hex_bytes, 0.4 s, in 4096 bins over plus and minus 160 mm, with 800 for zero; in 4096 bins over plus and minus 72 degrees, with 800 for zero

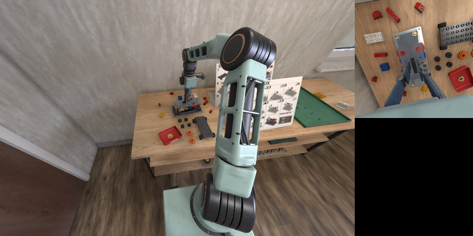R 64 507 623, 0 100 0, 26 0 -97, 23. Base. Head -8 48. Camera 604, 0 74 67, 100 0 0

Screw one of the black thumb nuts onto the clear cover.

7FF8017CE800800800D88800800800800800
